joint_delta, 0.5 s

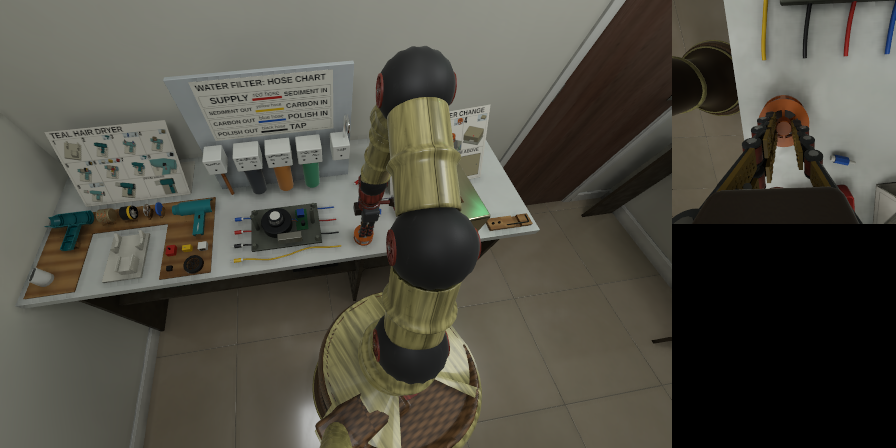R joints 28 24 35 107 0 15 -96, 431 -216 65, 0 0 -100, 92 -39 0, 20. Torso joints 414. Head -32 59. Camera 36 152 990, 44 -27 -86, -52 -85 0

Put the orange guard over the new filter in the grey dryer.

R459431461526498583543481
